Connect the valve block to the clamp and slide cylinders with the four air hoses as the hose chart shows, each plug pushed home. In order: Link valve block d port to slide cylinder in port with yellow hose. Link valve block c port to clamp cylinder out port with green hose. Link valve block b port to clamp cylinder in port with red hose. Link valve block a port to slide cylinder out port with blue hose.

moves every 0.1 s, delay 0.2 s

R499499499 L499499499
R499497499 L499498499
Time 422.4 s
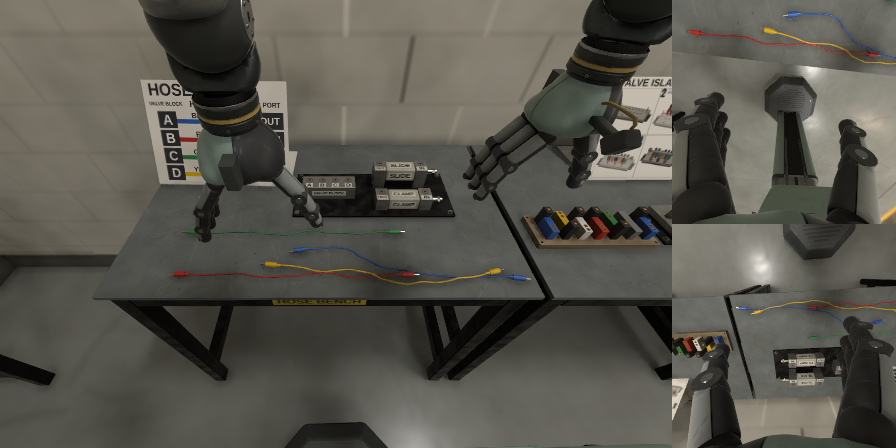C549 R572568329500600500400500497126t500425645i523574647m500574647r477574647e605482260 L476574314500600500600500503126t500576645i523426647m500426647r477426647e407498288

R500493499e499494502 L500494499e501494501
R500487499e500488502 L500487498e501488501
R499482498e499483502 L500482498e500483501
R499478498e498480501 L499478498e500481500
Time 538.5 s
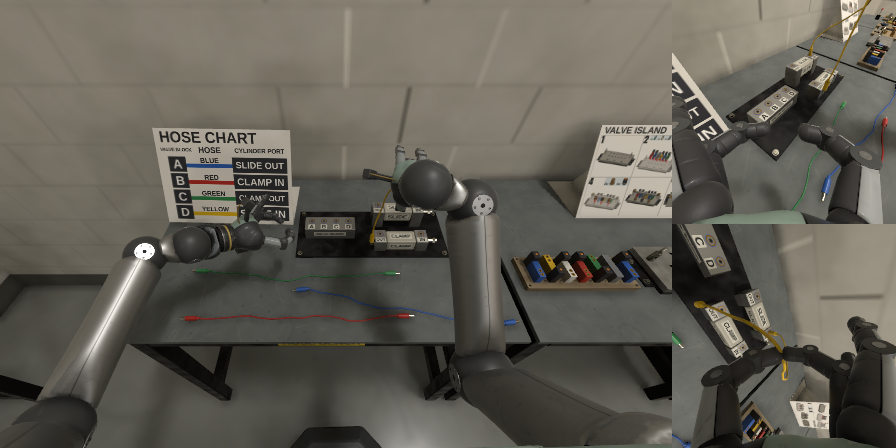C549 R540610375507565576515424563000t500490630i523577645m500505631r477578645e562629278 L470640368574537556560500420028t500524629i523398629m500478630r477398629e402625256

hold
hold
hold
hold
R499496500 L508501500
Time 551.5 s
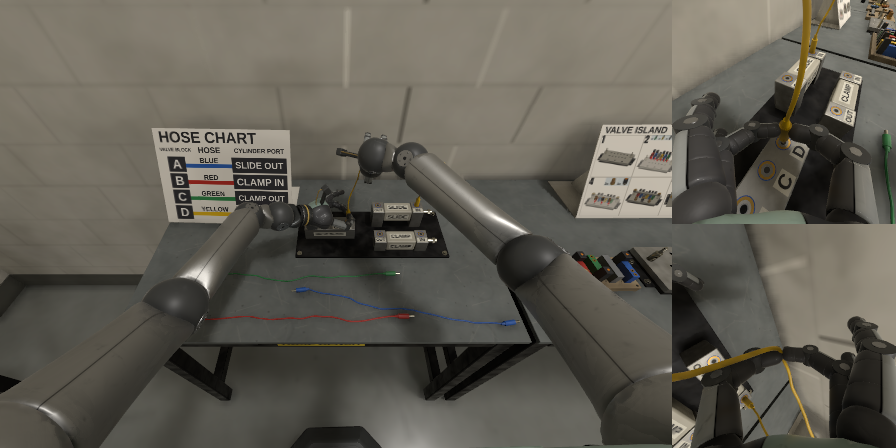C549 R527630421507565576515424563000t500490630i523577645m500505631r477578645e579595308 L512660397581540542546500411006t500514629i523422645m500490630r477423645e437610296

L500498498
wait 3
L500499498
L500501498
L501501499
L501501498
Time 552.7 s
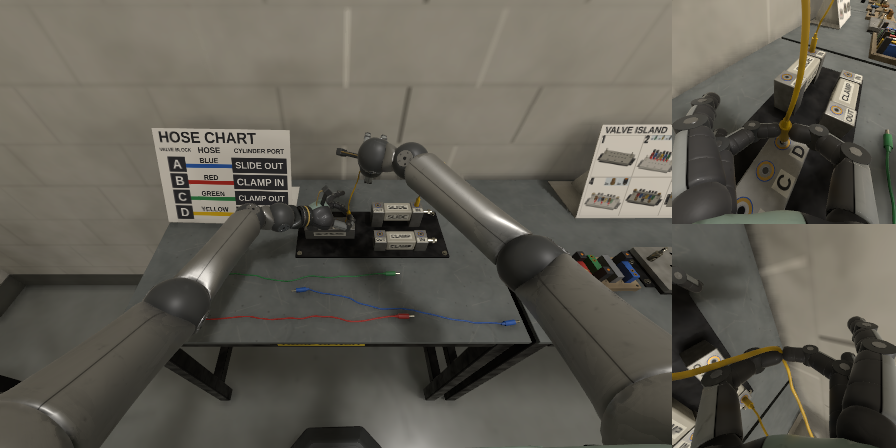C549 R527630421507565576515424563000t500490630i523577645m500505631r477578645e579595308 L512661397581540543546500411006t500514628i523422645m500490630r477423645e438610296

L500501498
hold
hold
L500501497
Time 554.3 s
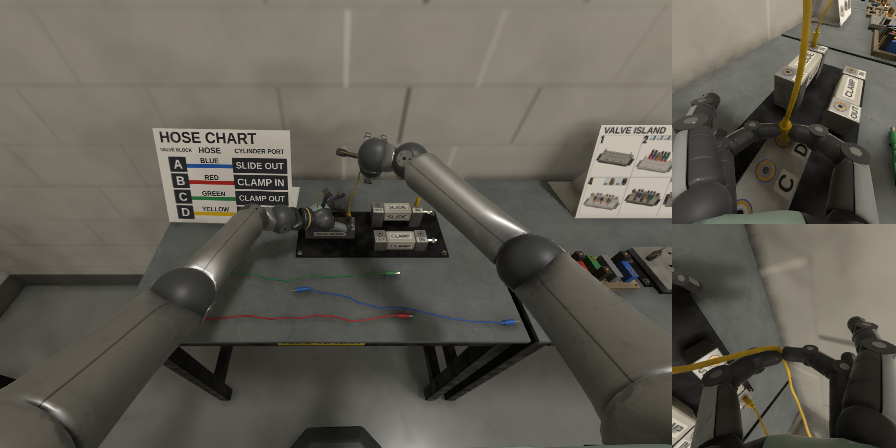C549 R527629422507565576515424563000t500490630i523577645m500505631r477578645e579595309 L513663399581540542546500411005t500513628i523422645m500490629r477423645e440606300

hold
hold
hold
hold
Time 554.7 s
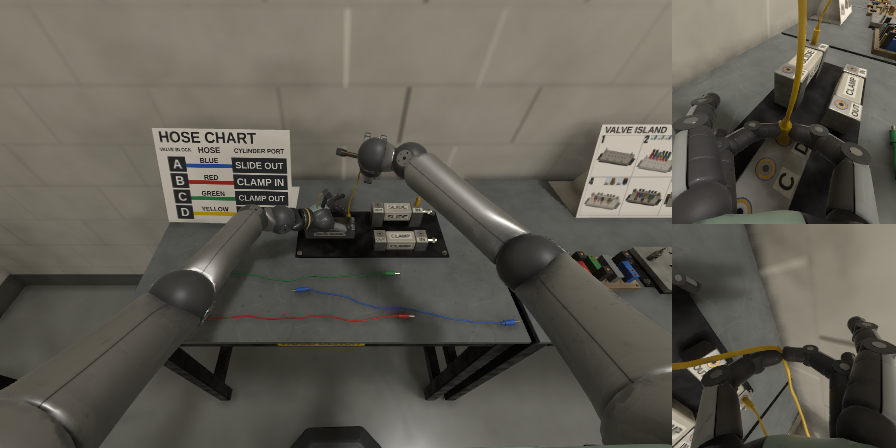C549 R527630421507565576515424563000t500490630i523577645m500505631r477578645e579595308 L512664398581541542546500411006t500513628i523422645m500490630r477423645e440607298

hold
R500500499 L500497498m500522485
R499502501 L500497498500499500500t500493496m500511494
R498504502 Lt500501500m500501500
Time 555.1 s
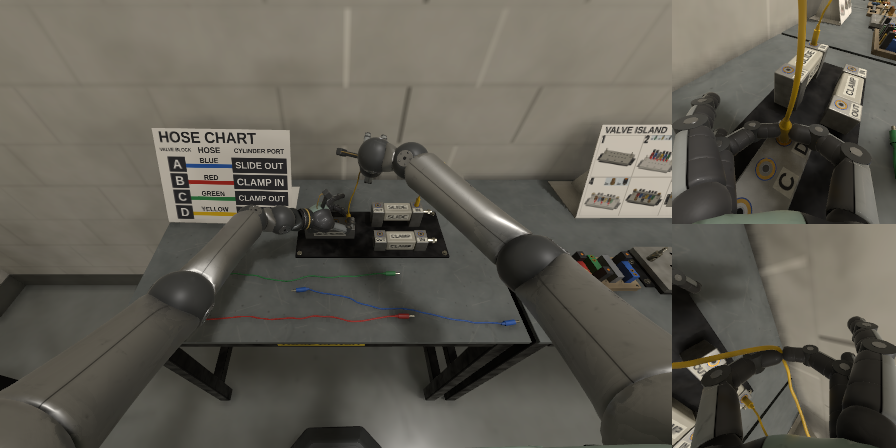C549 R527629421507565576515424563000t500490630i523577645m500505631r477578645e579595308 L512664398581541542546500411006t500513628i523422645m500490630r477423645e440607298

R498505504 L500497498m500500501
R498507505 L500497498t500501500m500499500
R497508506 L498497496
R496509505 L495496495t500501499m500499499
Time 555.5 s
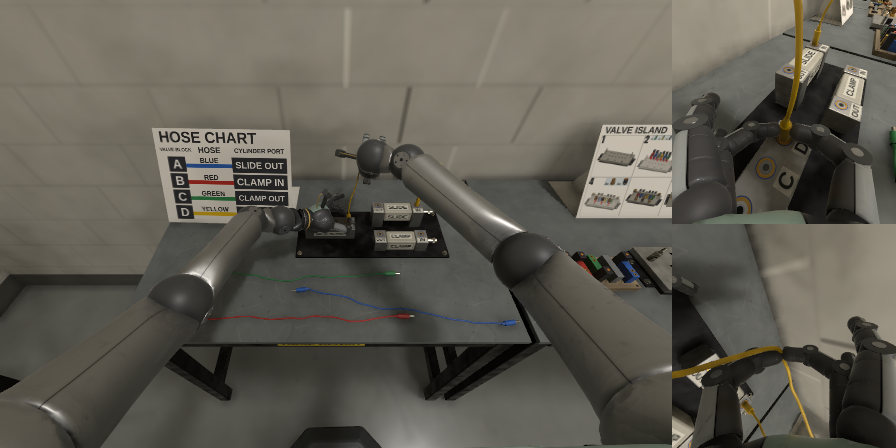C549 R526632423507565576515424563000t500490630i523577645m500505631r477578645e578595308 L512664398581541543547500412008t500515629i523422645m500489631r477423645e439608297

R496508505 L490495493t500505500i500497499m500495499r500497499
R496509506 L486494491501501501500t500509500i500487493m500491499r500486493
R496508506 L484494489506501504500t500506500i500485491m500492500r500483491
R496507505 L483493489513502508500t500503500i500486492r500482488
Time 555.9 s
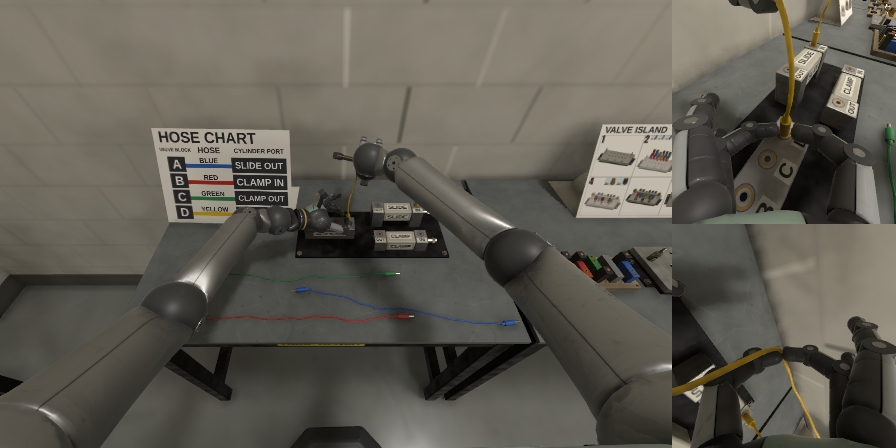C549 R525636426507565576515424563000t500490630i523577645m500505631r477578645e574594309 L509662396581541543547501412014t500517628i523420645m500486630r477421644e436611295

R498505503 L483493488515502510500i500487491r500489492
R498504502 L483492489515501511500t500500501i500490492r500492493
R500502501t500500498i500507497m500499497r500507497 L482492489514501511500i500493494
Rt500489500i500514492m500512500r500517491 L481492489513501512500r500497497
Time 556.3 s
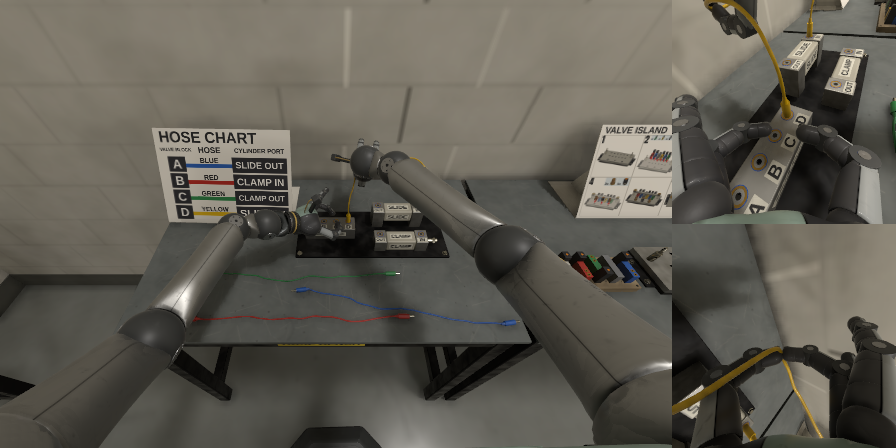C549 R523640429507565576515424563000t500490630i523577645m500505631r477578645e570593311 L502660392576543549543523413024t500522628i523403634m500480630r477402633e428618286

Rt500482500i500521487m500521500r500518489 L480493489513500513500i500497498r500498498
Rt500481501m500522500r500518487 L480494488512499513500i500496496
R500499498t500487501i500511492m500514500 L479494487511498514500i500497497
R500498497i500507495 L478494487510498514500
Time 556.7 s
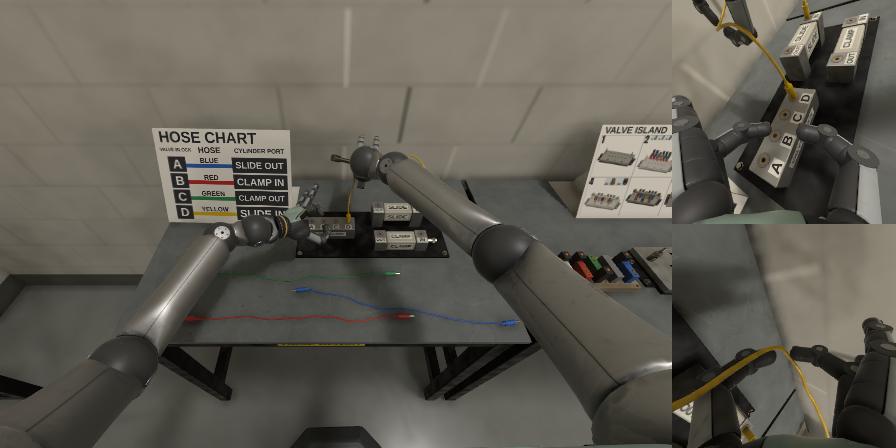C549 R523640429507565576515424563021t500480629i523593636m500518631r477593637e569593311 L493657387568546557536547419025t500522629i523400631m500479630r477398630e418622276

R500495494 L476495487509498514500
R499491491t500499500 L476495487508498514500
R499488488t500500499 L477495488508498515500
R499485485 L477495488507497515500e481494489
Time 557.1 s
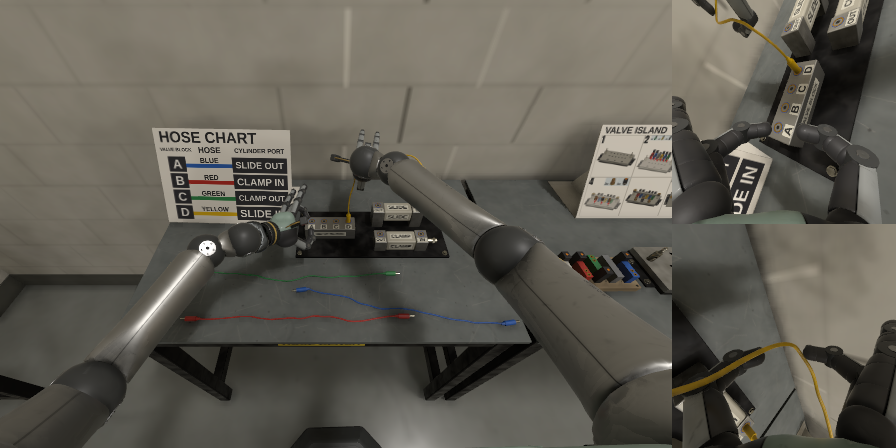C549 R523639428507565576515424563040t500470630i523602629m500528631r477602630e570593311 L482655382556550566526565429025t500522629i523397629m500479630r477398629e408623267

R499484484 L476497488505496515500
R499483483 L474497489504496515500
R499483482 L475499489503496514500
R501480482 L474500489502496514500
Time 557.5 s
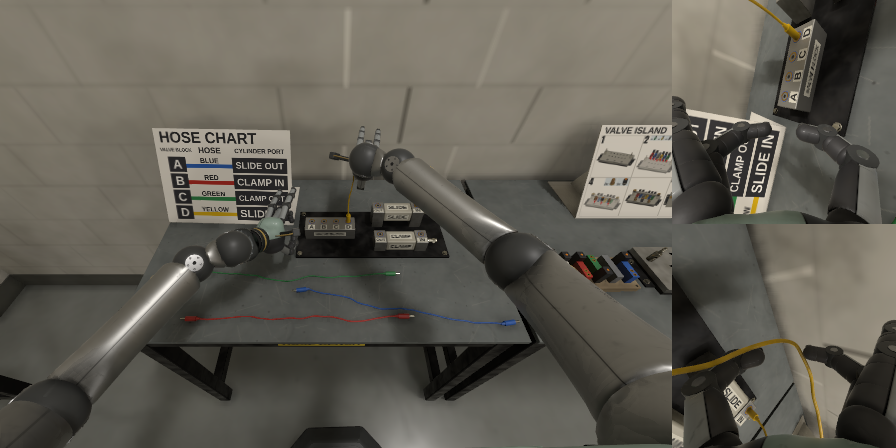C549 R522633422507565576515424563040t500470629i523603629m500528631r477602630e575595309 L471654378540555573513576436025t500522629i523397629m500479630r477398629e399622261

R500481482e505503497 L475500489501496514500
R499481482 L476500490499495514500
R500482483 L476500491498494513500
R499484484 L476501491498495513500
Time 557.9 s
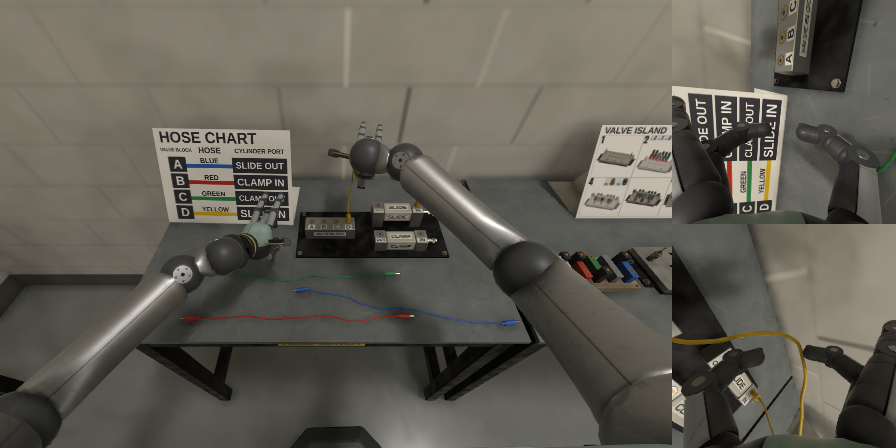C549 R522625415507564576515424563040t500470629i523603629m500528631r477602630e579598307 L459654373523560576500578438025t500522629i523397629m500479630r477398629e393619256

R499485485 L475503490497495512500
R499485486 L475503491495494511500
R498486488 L475503491494494511500
R498489490 L476503491494495511500
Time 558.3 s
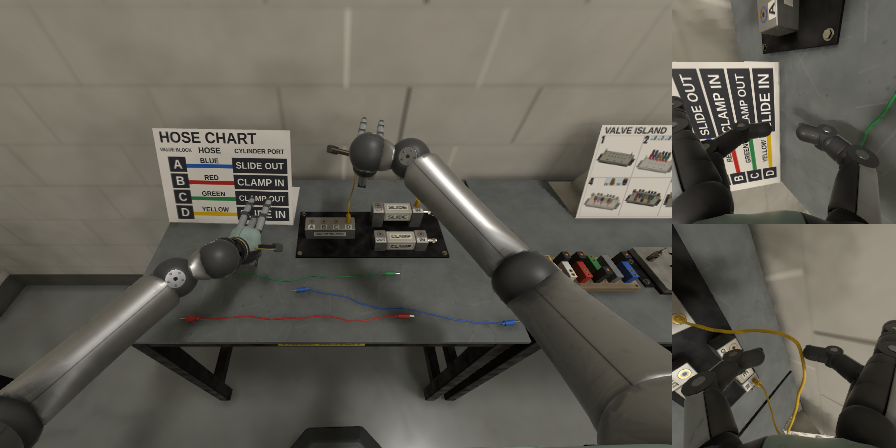C549 R522618408507565576515424563040t500470629i523603629m500528631r477602629e579601305 L447655369505567574490575434025t500522629i523397629m500479630r477398629e389616255

R500494494 L475504492492494510500
L475505492491494509500
L477506493491494508500
L477506494490494508500
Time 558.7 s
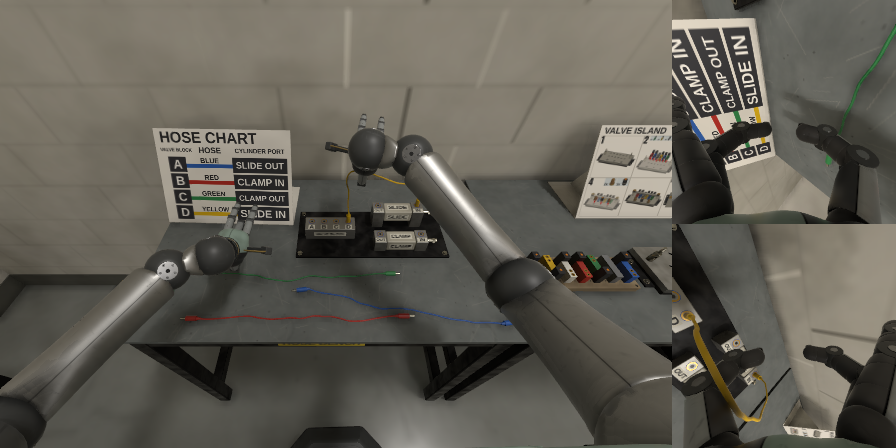C549 R521614405507565576515424563040t500470629i523603629m500528631r477602629e577604303 L436657366488574567486565426025t500522629i523397629m500479630r477398629e390617256

L477507493489494507500
L477508492489494506500
L478508493488494505500
L479508495488494505500
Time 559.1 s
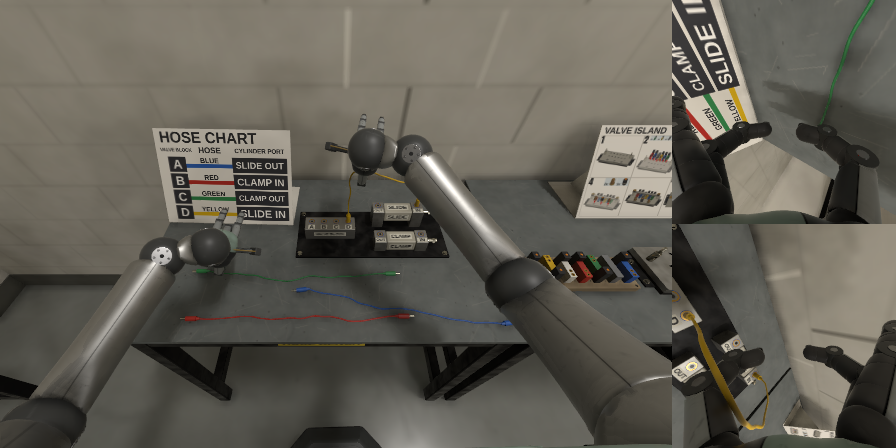C549 R521615405507565576515424563040t500470629i523603629m500528631r477602629e577604303 L424661363475581553486551415025t500522629i523397629m500479630r477398629e399623256

L480508495487494504500
L480508495487494503500e529504521
L481508495487494503500
L482508496487494502500
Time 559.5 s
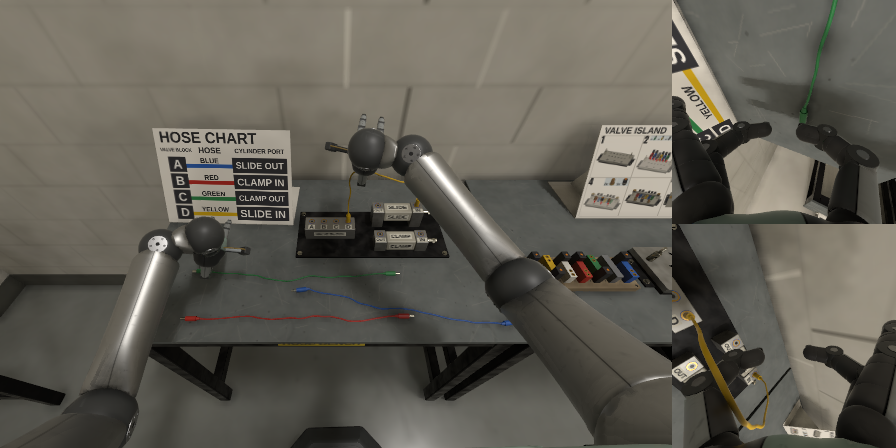C549 R521615405507565576515424563040t500470629i523603629m500528631r477602629e576604303 L415664360467587537490536407025t500522629i523397629m500479630r477398629e414629260

R500499498 L484508496486494501500
L486507497487494500500
L492504498492496500500
hold
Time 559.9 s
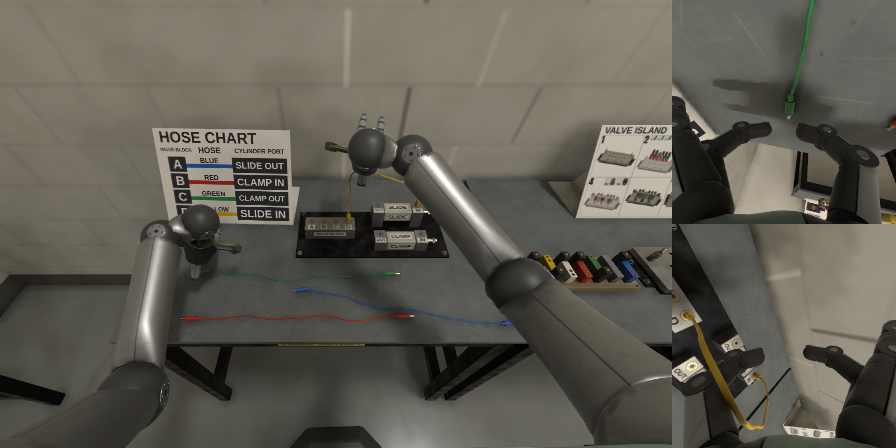C549 R521615405507565576515424563040t500470629i523603629m500528631r477602629e576604303 L406669358462592513499513401025t500522629i523397629m500479630r477398629e423629268

hold
hold
hold
R501499499
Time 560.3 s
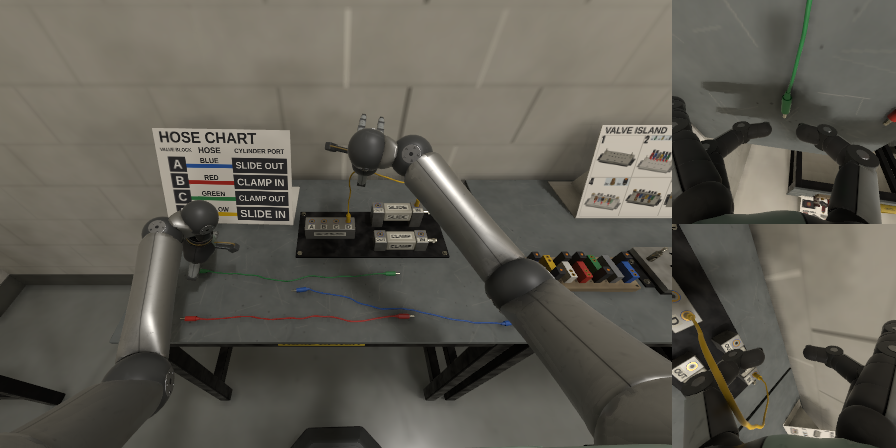C549 R521615405507565576515424563040t500470629i523603629m500528631r477602629e576604303 L405670357462592508502509400025t500522629i523397629m500479630r477398629e424627272

L501499500
R502499499 L501499500
hold
hold
hold
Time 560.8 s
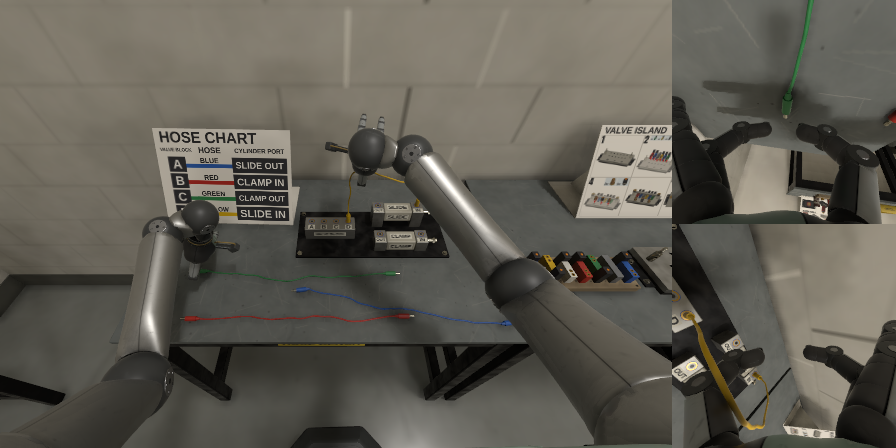C549 R521615405507565576515424563040t500470629i523603629m500528631r477602629e577604303 L405670358462592508502509400025t500522629i523397629m500479630r477398629e424627272

R509496502
R519494506
R523495509
R523496510
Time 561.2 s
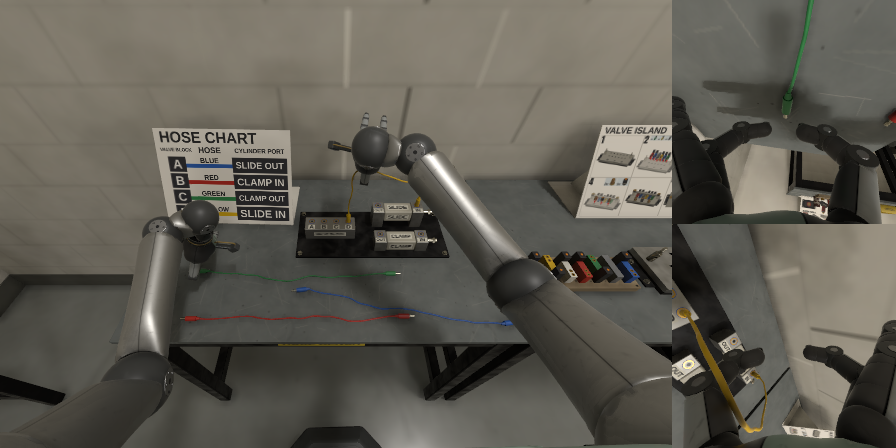C549 R522614405507565576515424563040t500470629i523603629m500528631r477602629e577604303 L405670358462592508502509400025t500522629i523397629m500479630r477398629e424627272

R520496510e510491504 L501499499
R518497510
R517498512
R516500513t500499500m500501500
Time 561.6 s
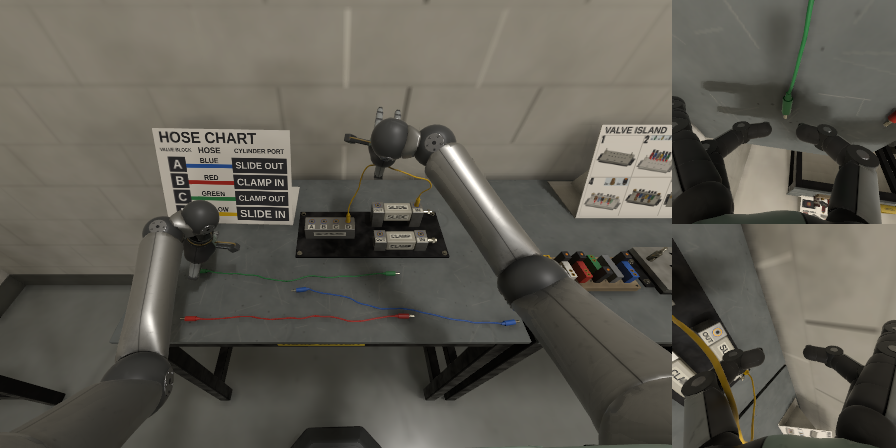C549 R533612411507565576515424563040t500470629i523603629m500528631r477602629e581602303 L405670358462592508502509400025t500522629i523397629m500479630r477398629e424627272

R516501514502500500500t500497500m500503500
R515501516504500500500t500499500m500501500
R514503519504500499500t500496502m500504501
R514505521504500499500t500499500m500501500
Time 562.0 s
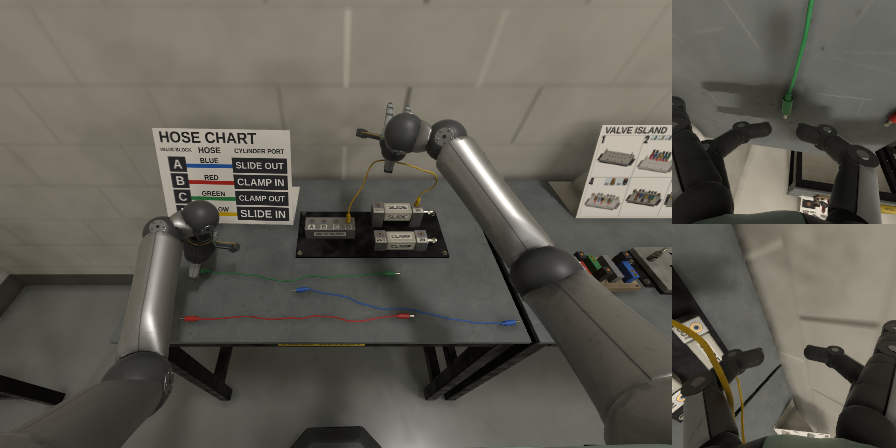C549 R540613418507563577515423562042t500469629i523603629m500529631r477602629e585598304 L405670358462592508502509400025t500522629i523397629m500479630r477398629e424627272

R512507521504500500500t500496502m500504502
R510507520504501500500m500502501
R507508518505501499500t500494506m500505506
R505508515505500499500t500496505m500502502
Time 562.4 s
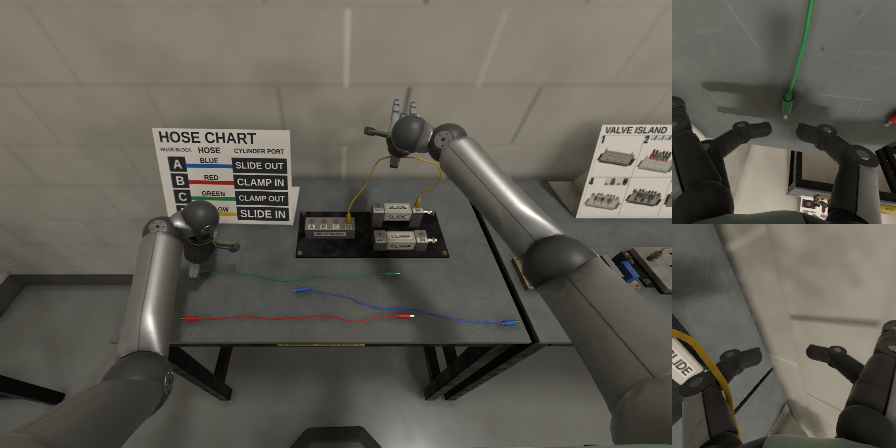C549 R544615426508560580515420558046t500467630i523603629m500531631r477602629e588594306 L405670358462592508502509400025t500522629i523397629m500479630r477398629e424627272

R504510511t500496506m500505506
R502511509m500501500
R501514509t500497504m500504505
R501516508t500499502m500500501
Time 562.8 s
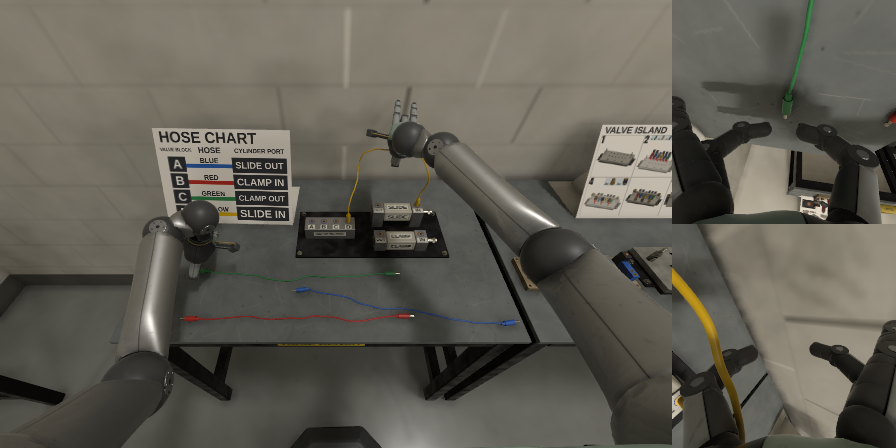C549 R547620435509555583514417554058t500461636i523603629m500537637r477602629e587591308 L405670358462592508502509400025t500522629i523397629m500479630r477398629e424627272

R501518507t500497503m500503505
R501518506t500499500m500500501e488497505
R502516505t500498503m500504505
R501514503t500500499m500501501
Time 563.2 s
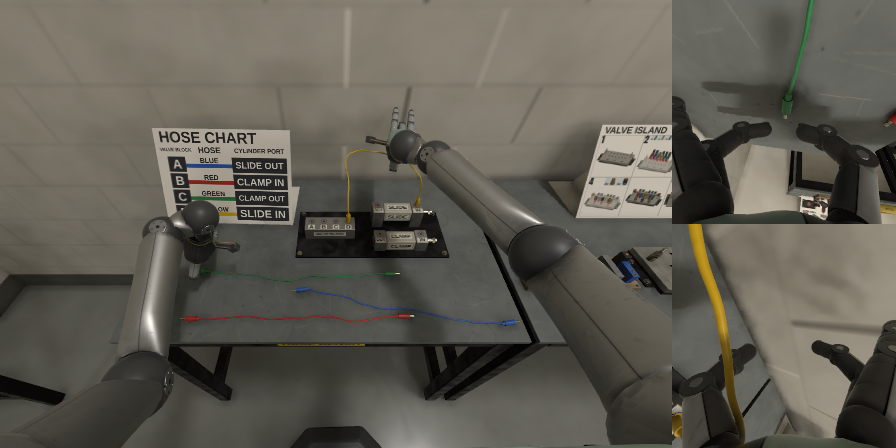C549 R548628439509555583514417554063t500458640i523603629m500539640r477602629e583591309 L405670358462592508502509400025t500522629i523397629m500479630r477398629e424627272

R500510502t500497504m500504505
R501506501t500494504m500506504
Rt500491503m500509503
R500500498t500489501m500510501
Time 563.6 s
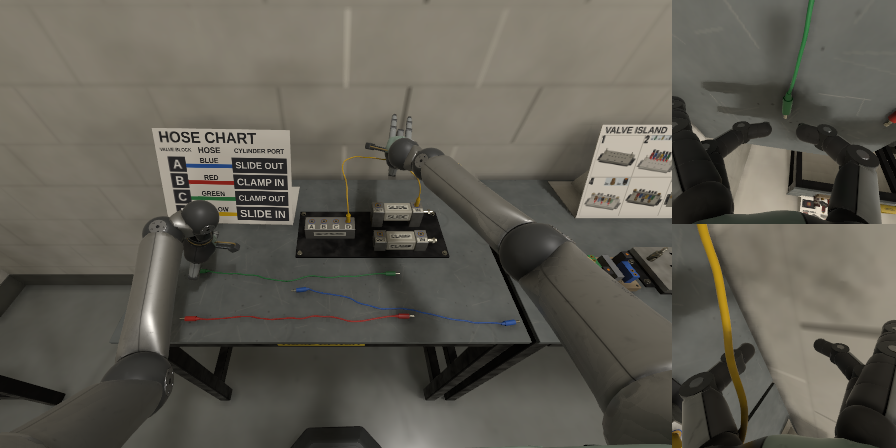C549 R548634441509555583514417554070t500456642i523603629m500543644r477602629e580591310 L405670358462592508502509400025t500522629i523397629m500479630r477398629e424627272

R500499498t500489500m500511500
Rt500488500m500512500
Rt500488500m500512500
Rt500490501m500511500
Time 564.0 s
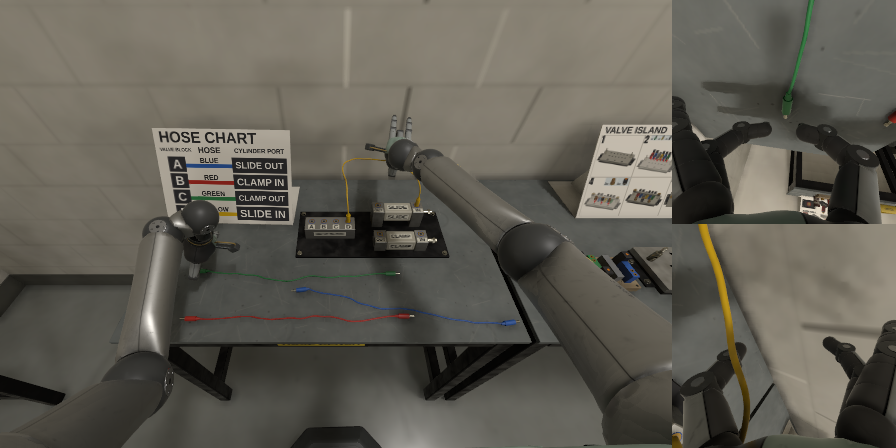C549 R548635441509555583514417553093t500444645i523603629m500555647r477602629e579591310 L405670358462592508502509400025t500522629i523397629m500479630r477398629e424627272

Rt500487500m500511500
Rt500488500m500510500
Rm500506500
hold
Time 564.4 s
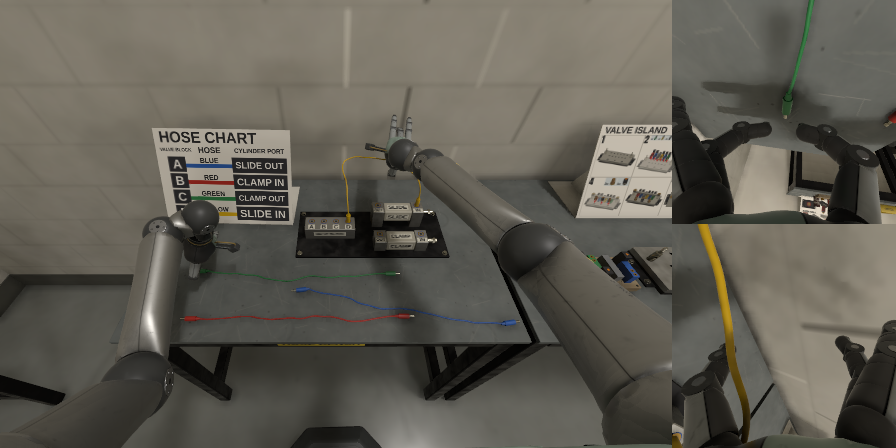C549 R548635441509555583514417554121t500431645i523603629m500570647r477602629e579591310 L405670358462592508502509400025t500522629i523397629m500479630r477398629e424627272

hold
R500495498499500500500
R500490498498500500500
R501487498497500501500
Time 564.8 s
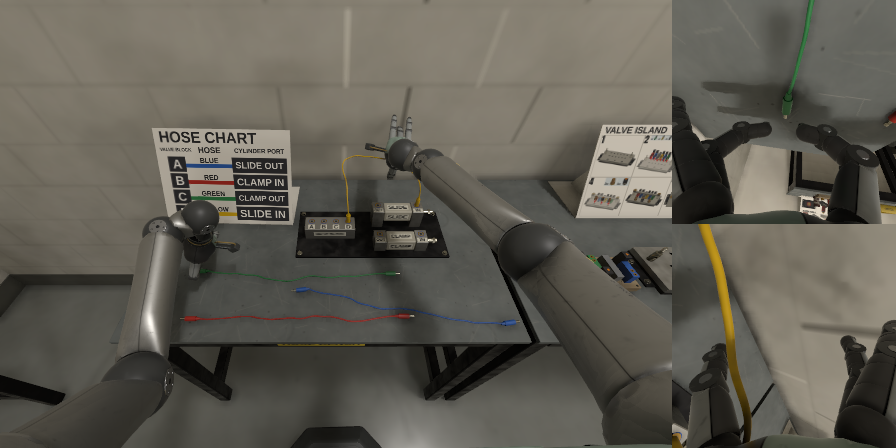C549 R548635441509555583514417554126t500424645i523603629m500574647r477602629e579591310 L405670358462592508502509400025t500522629i523397629m500479630r477398629e424627272

R501487498497499501500
R500486497497499501500
R499485497497500500500
R499484497497500500500
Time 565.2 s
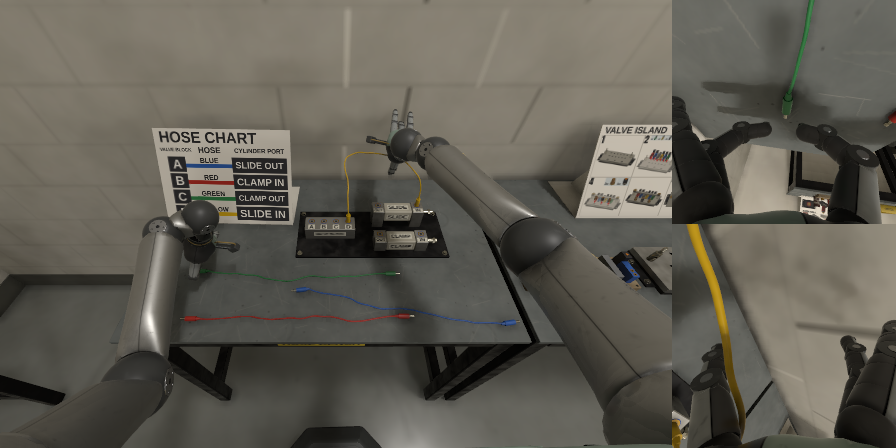C549 R548630441508559581515419557126t500424645i523603629m500574647r477602629e579589311 L405670358462592508502509400025t500522629i523397629m500479630r477398629e424627272

R500484497497500501500
R501482496497500501500
R501482496497500500500
R501480496496500500500
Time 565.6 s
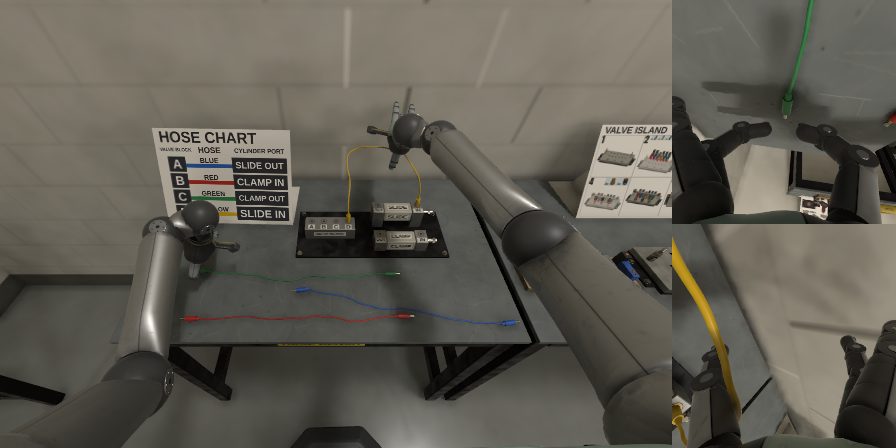C549 R548624440508562578515422560126t500424645i523603629m500574647r477602629e579586312 L405670358462592508502509400025t500522629i523397629m500479630r477398629e424627272

R500478496496499501500e495485507
R500477495496499501500
R501477494496500501500
R500475494497500501500
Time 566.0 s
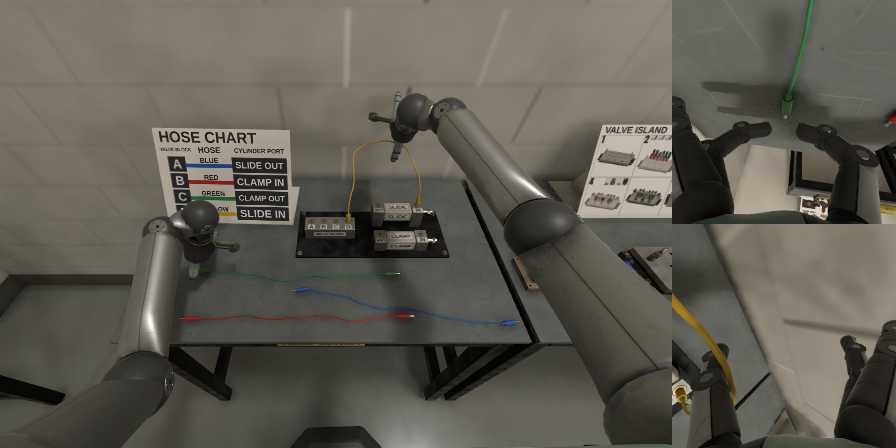C549 R548614439507566574515426565126t500424645i523603629m500574647r477602629e579582314 L405670358462592508502509400025t500522629i523397629m500479630r477398629e424627272

R500474494497500500500
R501473493496500500500
R501474492496500501500
R501483495
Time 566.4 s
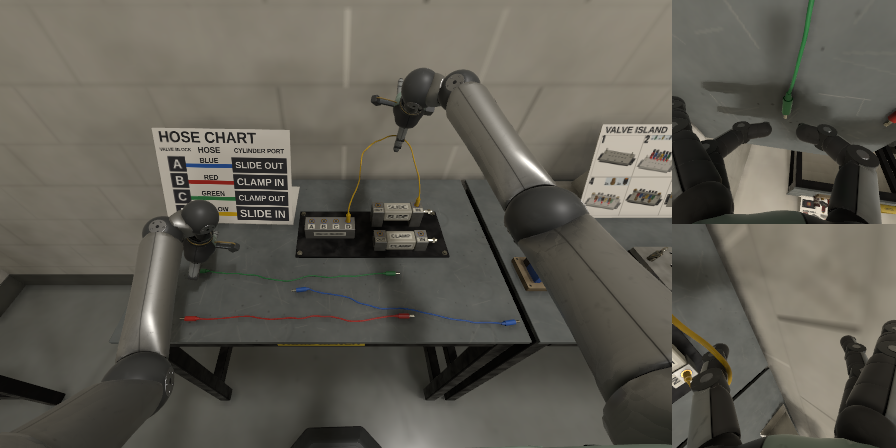C549 R548603437506570571516429569126t500424645i523603629m500574647r477602629e578577316 L405670358462592508502509400025t500522629i523397629m500479630r477398629e424627272

Rt500501500
hold
R500499498
hold
R500496498499500500500
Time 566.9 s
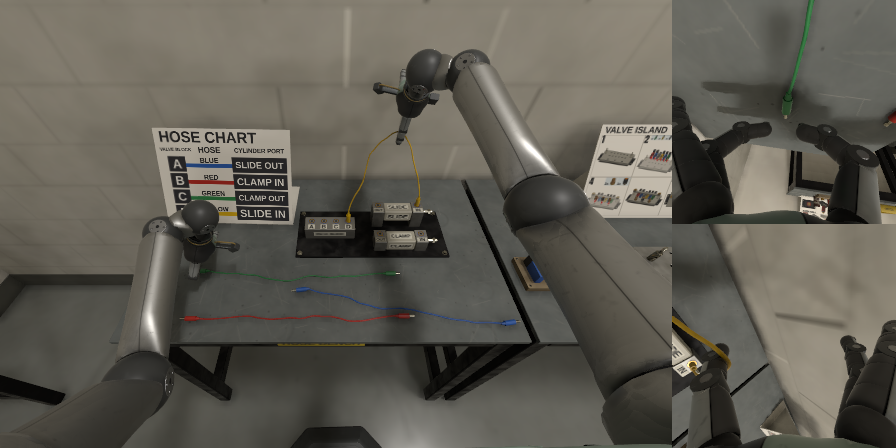C549 R548598436505572569516431571126t500424645i523603629m500574647r477602629e576574317 L405670358462592508502509400025t500522629i523397629m500479630r477398629e424627272

R500494499498500500500
R499493500
R500493500498500500500t500500501
R501493500
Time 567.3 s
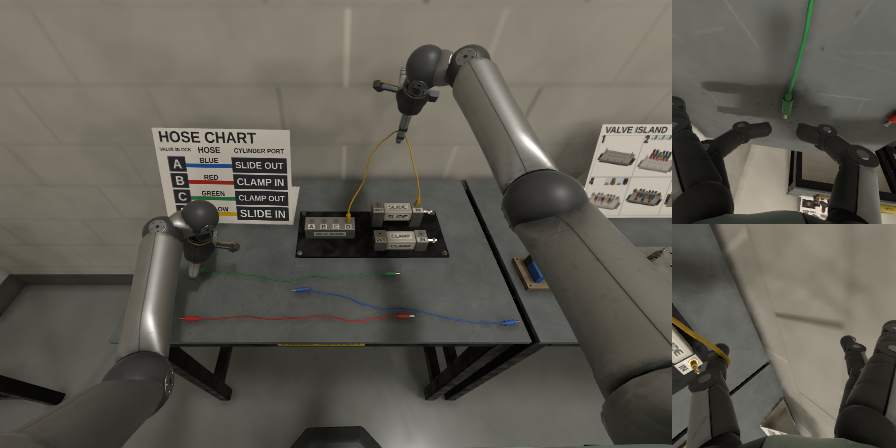C549 R548597436505573568516432572126t500424645i523603629m500574647r477602629e575572318 L405670358462592508502509400025t500522629i523397629m500479630r477398629e424627272

R501493499499500501500t500501501
R501493498498500501500
R501492499
R500493499499500500500
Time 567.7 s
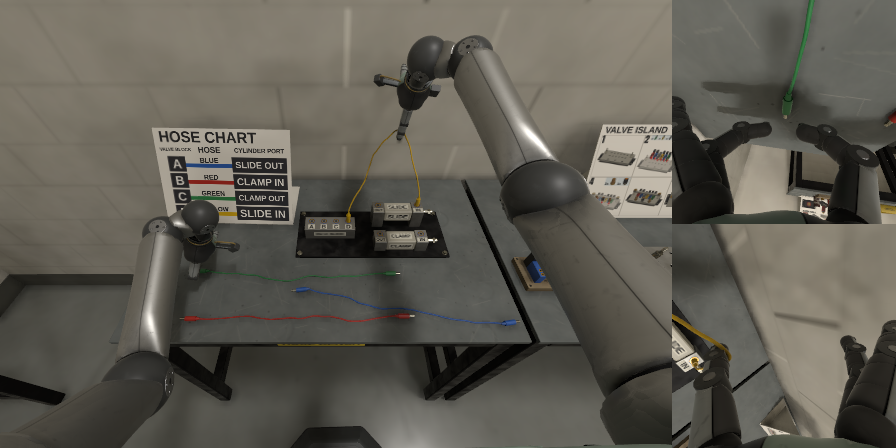C549 R548594436505575566517434573126t500423645i523603629m500574647r477602629e573568319 L405670358462592508502509400025t500522629i523397629m500479630r477398629e424627271

R500493498499500500500t500502501
R499491497499500500500t500503501
R500499497500500500500t500504501
R500502498
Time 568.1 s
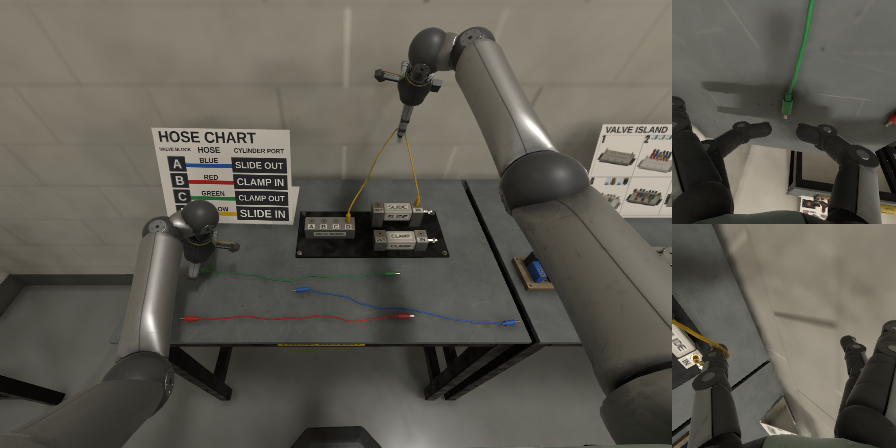C549 R548592436505576565516435575126t500422644i523603629m500574647r477602629e572565319 L405670358462592508502509400025t500522629i523397629m500479630r477398629e424627271

Rt500505501
hold
Rt500504501
hold
R500499497499500501500t500503502
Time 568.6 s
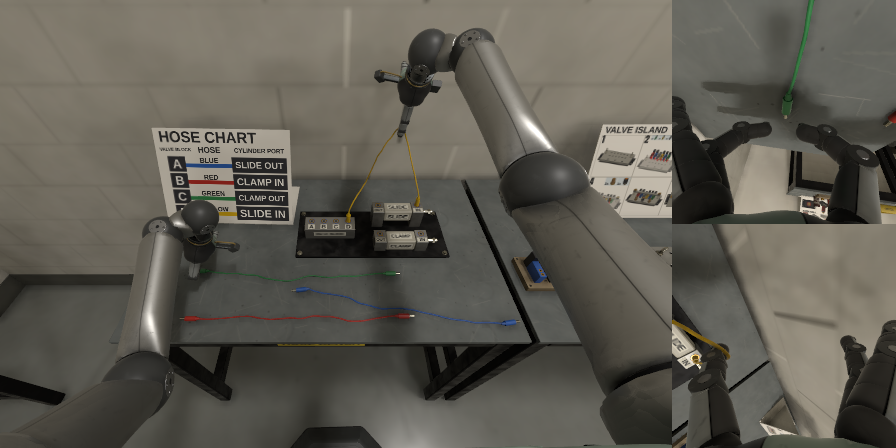C549 R548593437505576565516435574126t500424644i523603629m500574647r477602629e572566319 L405670358462592508502509400025t500522629i523397629m500479630r477398629e424627271

R499506497
R498514498498500501500
R498519498
R497518499498500501500t500499500
R497519498t500498499
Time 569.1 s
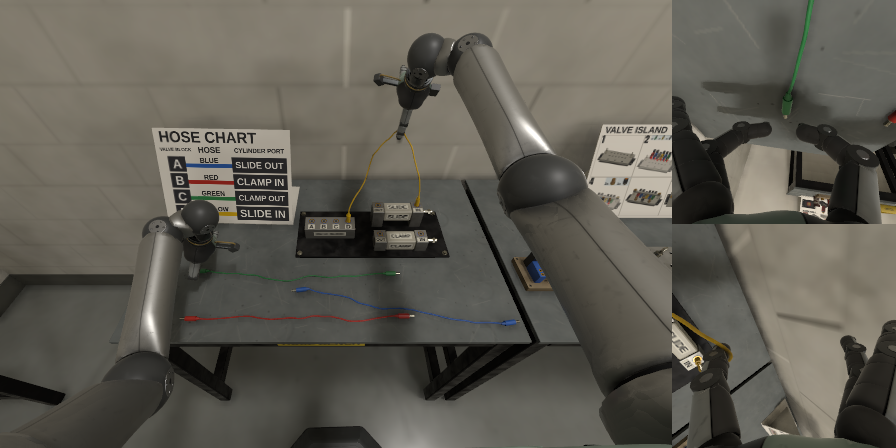C549 R548596437504577564517437576126t500426646i523603629m500574647r477602629e571566319 L405670358462592508502509400025t500522629i523397629m500479630r477398629e424627272

R498518498498500500500
R499518498498500501500
R499517498
R499518497t500499500
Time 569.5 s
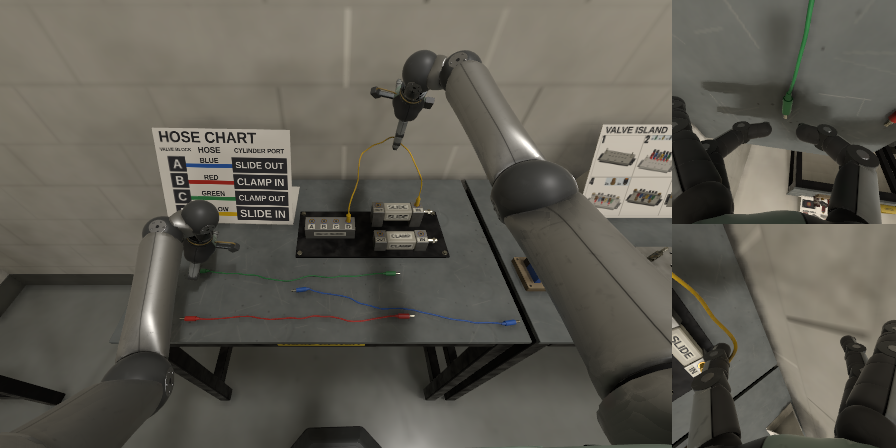C549 R547605437504579561517439577126t500425645i523603629m500574647r477602629e570568319 L405670358462592508502509400025t500522629i523397629m500479630r477398629e424627271

R499517497
R499517497
R499517497500500500500
R499517496
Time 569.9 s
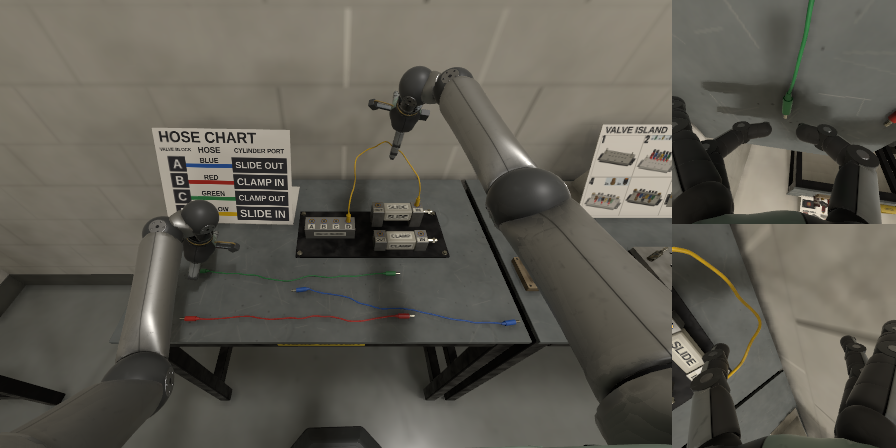C549 R546613437503579561518440578126t500424645i523603629m500574647r477602629e569572318 L405670358462592508502509400025t500522629i523397629m500479630r477398629e424627272

R499517495
R500516496
R500516496
R500509497
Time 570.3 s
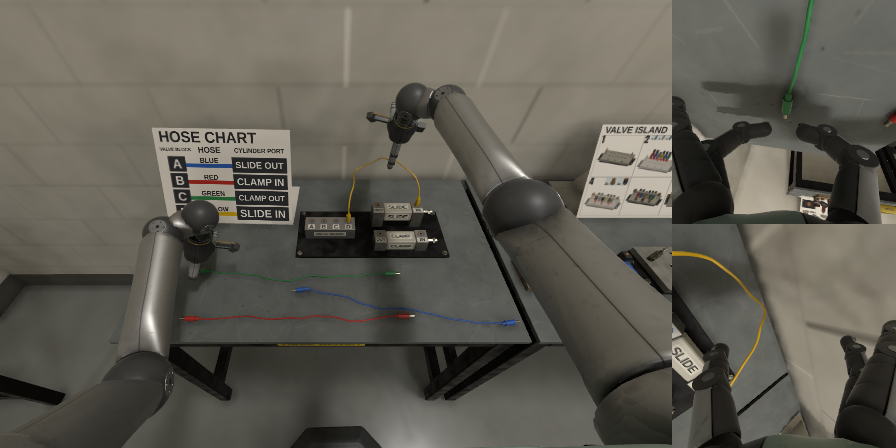C549 R545621436503580561517440578126t500424645i523603629m500574647r477602629e569576317 L405670358462592508502509400025t500522629i523397629m500479630r477398629e424627272

hold
R500499497
R500499497
hold
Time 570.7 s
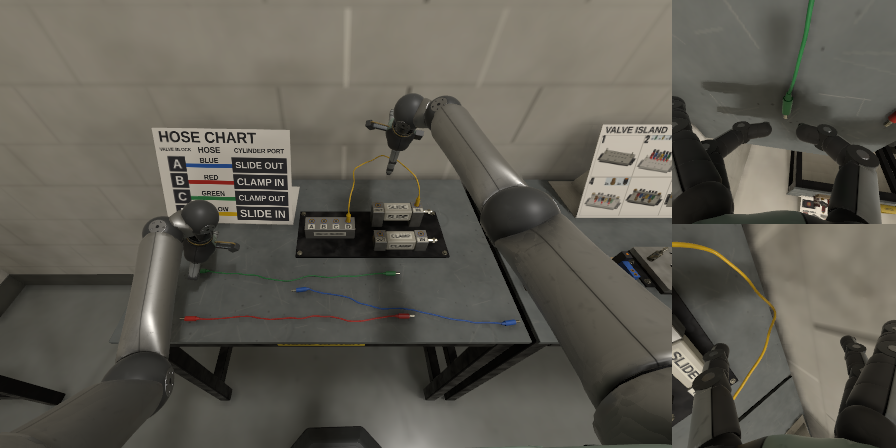C549 R545626436503580561517440578126t500424645i523603629m500574647r477602629e569578317 L405670358462592508502509400025t500522629i523397629m500479630r477398629e424627271

hold
hold
R500498497
hold
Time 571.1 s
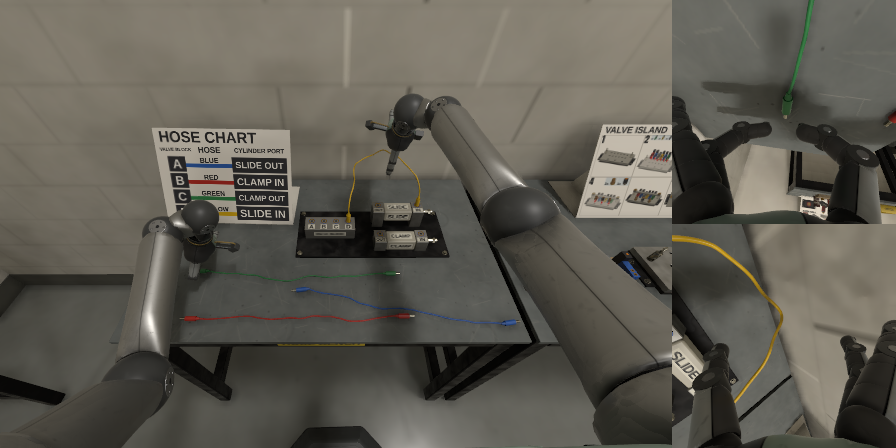C549 R545626436503580561517440578126t500424645i523603629m500574647r477602629e569578317 L405670358462592508502509400025t500522629i523397629m500479630r477398629e424627272

hold
hold
hold
hold
